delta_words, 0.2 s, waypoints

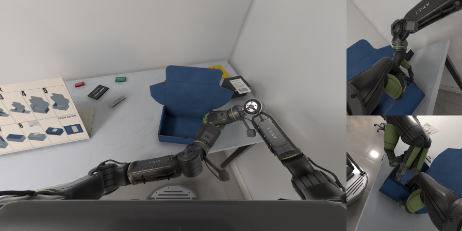R 178 578 312, -12 99 1, -99 -12 8, 15, tips 14 26 123, 21 57 125, 4 57 125, -12 56 121, -28 76 109. L 172 526 259, 29 87 41, -50 50 -71, 0, tips 21 -44 80, 17 -49 125, 6 -44 75, -10 -40 67, -22 -39 60. Base. Head 0 55. Camera 1418, 0 82 57, 100 0 0

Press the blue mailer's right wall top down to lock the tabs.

R away 1 tipleft 1 close 1t500501500i500500500m500500500r500500500l500500500 L down 3 away 2 tipnear 1 tipleft 1t501500500i502509497m500500500r500500500l500501500 B499499500
